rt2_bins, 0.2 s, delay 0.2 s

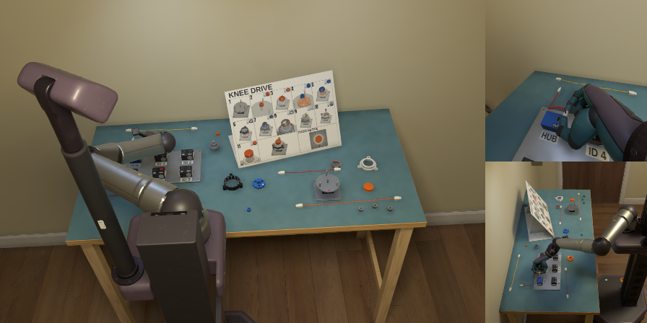R 611 250 54, 4 61 -79, 100 -2 3, 3, tips 20 32 107, 19 55 108, 7 45 62, -10 43 56, -22 42 51. Base. Camera -791 -227 1429, 69 4 -72, -1 -100 -7

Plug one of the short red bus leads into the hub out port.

0 128 128 128 128 128 128 255 128 128 128 128 128 128 128 128 128 128 128 128 128 128 128 128 128 128
